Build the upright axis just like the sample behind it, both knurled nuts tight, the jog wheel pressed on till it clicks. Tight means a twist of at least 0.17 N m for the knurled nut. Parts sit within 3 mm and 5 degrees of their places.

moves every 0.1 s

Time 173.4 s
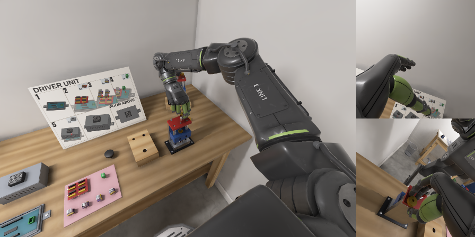C545 R506602358506599489552488416028t513524625i526567627m507565626r490540564l478540558e540538336 L414494289525541588583538458096t515512623i521394624m504394625r487393622l472396602e372538216 E471545

R501496499500454500500i498503499m500504499
R501496498501449500500t501502500r500500501e493482495
R501499498501449500500i499498500r500500501l501499501e498481495
R501502498500450499500t501501500
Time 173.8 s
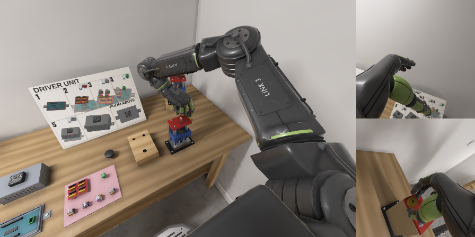C545 R507602358511599497595489471031t514524625i524570626m507569625r490540566l478539559e538531334 L414494289525541588583538458096t515512623i521394624m504394625r487393622l472396602e373539216 E471545

R501503499500463499500i500499500
R501502499500483500500t501502500i500498500m499499500
Rt500505500i500495500m499495500
Ri500494500
